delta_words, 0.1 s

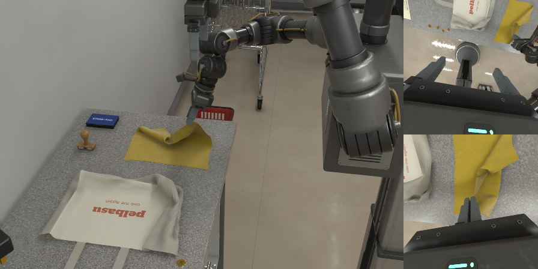R -50 930 1458, -37 92 -11, -5 10 99, 2. L -11 504 1135, 0 100 0, 18 0 98, 110. Camera 1969, -1 56 83, 100 1 0

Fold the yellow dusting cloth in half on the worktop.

R right 8 down 11 near 46 tipnear 1 ccw 8 tipleft 2 open 3 L right 0 tipaway 0
